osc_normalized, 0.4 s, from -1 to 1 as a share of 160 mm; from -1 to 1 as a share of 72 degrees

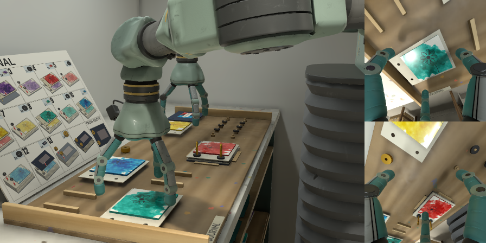R 529 -93 86, -1 0 -100, -100 -8 1, 131, tips 0 -73 146, 63 37 147, -64 37 146. L 470 348 59, 0 2 -100, 0 -100 -2, 130, tips 0 73 147, 63 -36 147, -63 -36 147. Base. Camera 201 937 325, 31 -92 -23, -95 -32 0

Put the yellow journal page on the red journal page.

[0.209, -0.237, -0.001, -0.001, 0.005, 0.472, -0.85, 0.000, 0.000, 0.000, 0.000, 0.000, 0.000, 0.000, 0.000, 0.000, 0.000, 0.000, 0.000, 0.000, 0.000, 0.000, -0.83, 0.000, 0.000, 0.000, 0.000, 0.000, 0.000, 0.000, 0.000, 0.000, 0.000, 0.000, 0.000]
